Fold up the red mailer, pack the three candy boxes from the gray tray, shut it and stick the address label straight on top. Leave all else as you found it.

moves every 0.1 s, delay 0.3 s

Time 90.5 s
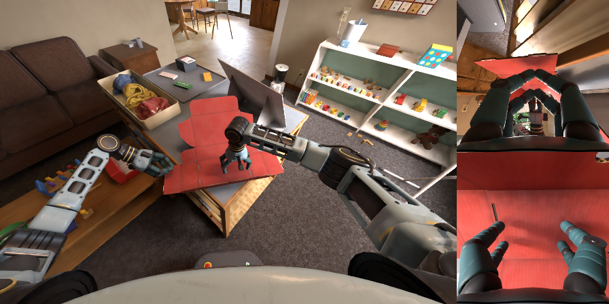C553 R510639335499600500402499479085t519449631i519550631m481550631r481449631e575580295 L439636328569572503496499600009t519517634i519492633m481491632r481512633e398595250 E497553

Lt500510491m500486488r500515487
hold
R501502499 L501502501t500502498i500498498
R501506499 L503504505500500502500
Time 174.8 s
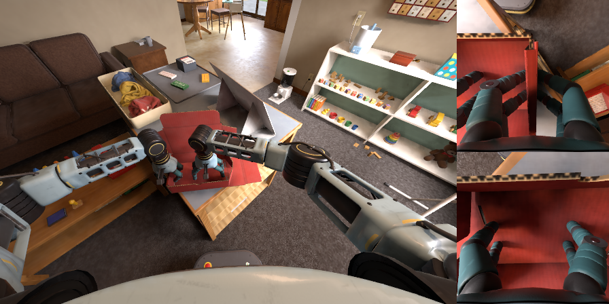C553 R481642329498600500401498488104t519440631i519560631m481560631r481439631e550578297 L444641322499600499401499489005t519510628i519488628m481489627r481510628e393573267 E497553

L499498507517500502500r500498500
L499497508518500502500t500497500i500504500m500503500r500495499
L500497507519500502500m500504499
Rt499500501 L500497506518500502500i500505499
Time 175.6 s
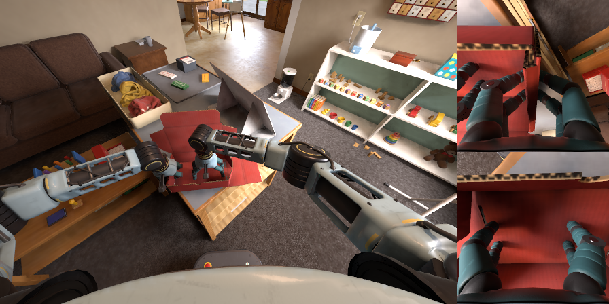C553 R481642329498600500401498489105t519440631i519561631m481560631r481439631e550578297 L443640325495596529401499488006t518510629i519488629m481488629r481510629e388572261 E497553

Rt500504501i500493502m500492502r500508502 L500497506516500501500
Rt500507502i500488503m500487503r500513503 L500497504512500501500
R502506498 L500499503508500501500i500504499
Rt500506501m500489502r500510502 Li500503499
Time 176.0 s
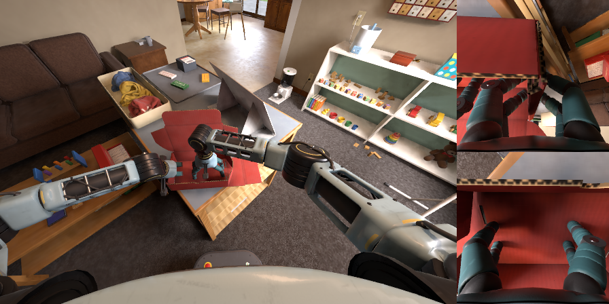C553 R481642329499600500401499489105t518440632i519561631m481560631r481439631e550577297 L443639328493588548401499488006t518510629i519488629m481487629r481509629e387573258 E497553

Ri500492502m500492502 L501500501502500500500
Rt500504500i500493501m500494501r500507501
Rt500502500i500495501m500496501r500504501
Rt500501500i500497500m500499500r500502500
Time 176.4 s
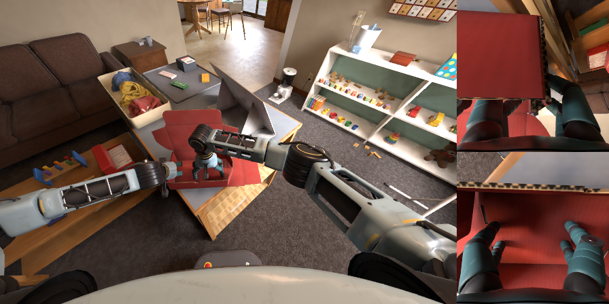C553 R481642329498600500401498489099t518442632i519557632m481556632r481444632e550577297 L443639330492582557401499488006t518510629i519488629m481487629r481509629e386574256 E497553

R502508499t501500500i500499500m500501500r500501500 Lt500498499i500502499m500504498r500499499
R502510499t500499500i500500499m500502500r500499500 Lt500499500i500501500m500503499r499500500
Li499500500r500501500
R502511499t500499500i500501500m500503500r500499500 L500500502500501500500t500499500i499499500m499502499
Rr500499500 L500500504
Rt500499500m500503499 L499500506500502500500m499502500r500497500
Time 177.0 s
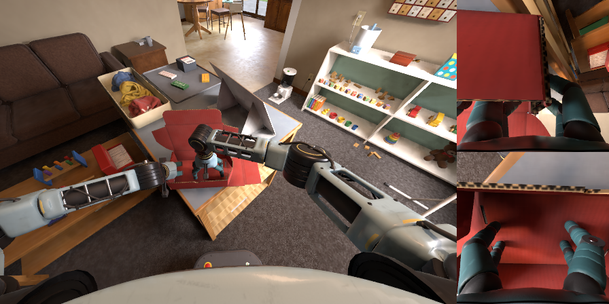C553 R481642329498600500401498489098t518443632i519557632m481555632r481443632e550578297 L443638330492581558401499488006t519511629i519488629m481487629r481510629e386574256 E497553

Ri500501500 L499500508500502500500i499501500m499502500
Rr500499500 L499500508500502500500i499501500m499502500r500498500
Rm500504500 L500500508500502500500i499501500m499503499
L500500508500502500500m500501500
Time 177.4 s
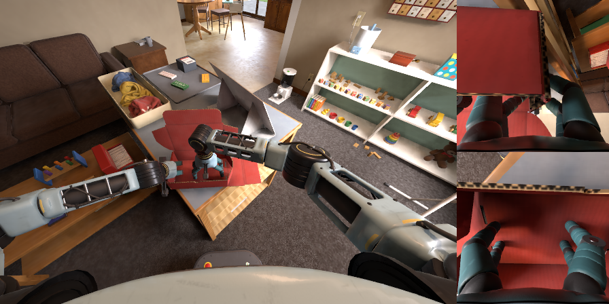C553 R481642330498600501401498489099t518442632i519558632m481555632r481443632e550578298 L443638331493581558401499489008t519511630i519487629m481487629r481511630e386574257 E497553

Rt500499500 L500500508500502500500
L500501507500502500500
hold
L500501502
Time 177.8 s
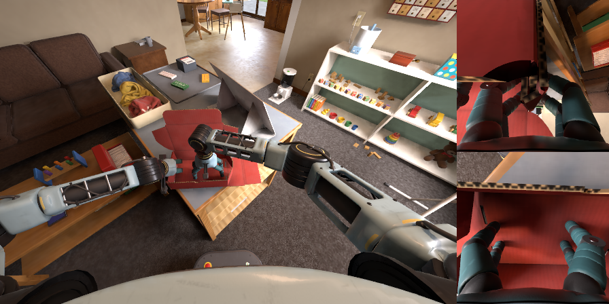C553 R481642330498600500401498489100t518442632i519558632m481556632r481443632e550578298 L442638334494581558400499492008t519510630i519486630m481487630r481510630e386573257 E497553

hold
hold
hold
Lt500497499i500506498m500506498r500494497
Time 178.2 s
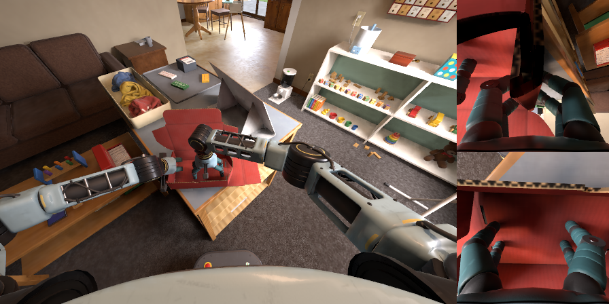C553 R481642330498600501401498489100t518442632i519558632m481556632r481442632e550578298 L442638335496581558400499493008t519510630i519486630m481486630r481510630e387573258 E497553

L500502501t500496498i500508497m500508497r500493496
L500503501t500495498i500508497m500508497r500492496
L500504501t500496499r500493497
L500506500
L500508500
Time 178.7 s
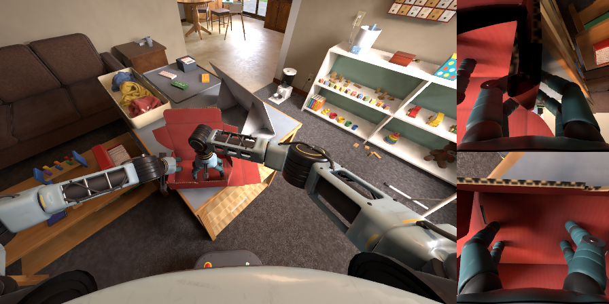C553 R481642329498600501401498489100t518442632i519558632m481556632r481442632e550578298 L442638335496581558400499493005t519509629i519487629m481487630r481509629e386573258 E497553

L500510501
L500512501
Ri500501500r500499500 L500513500
L500511500
L500511500
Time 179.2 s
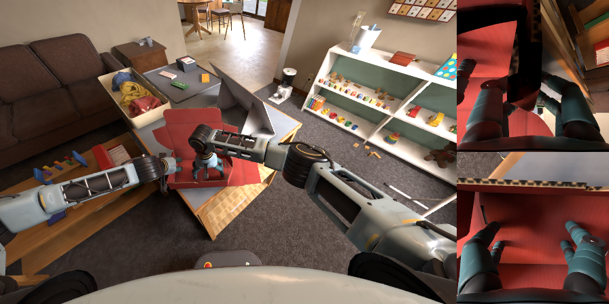C553 R481642329498600500401498489100t518442632i519558632m481556632r481442632e550578298 L442638335496581558400499493005t519509629i519488629m481488629r481509629e386573257 E497553

hold
hold
hold
L500508500t500497499i500506499m500505499r500495499
